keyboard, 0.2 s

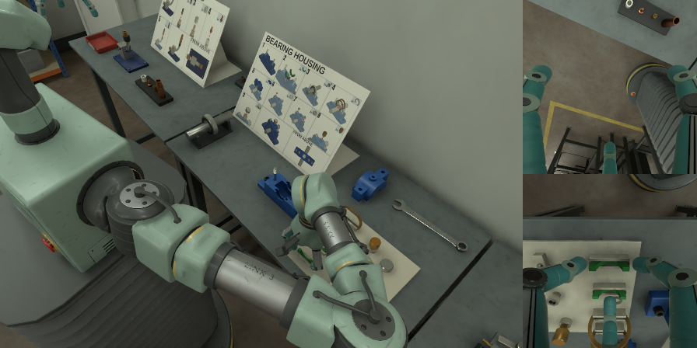R 120 764 432, 7 100 6, -18 -4 98, 63, tips 0 -40 146, 34 20 147, -34 20 147. L -584 467 1065, 0 100 0, 100 0 4, 142, tips 0 82 147, 71 -41 147, -71 -41 147. Base. Camera 792, 0 75 67, 100 0 0

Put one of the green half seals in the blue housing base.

R> x18 thumb 0 12 0 index -10 -6 0 middle 10 -6 0
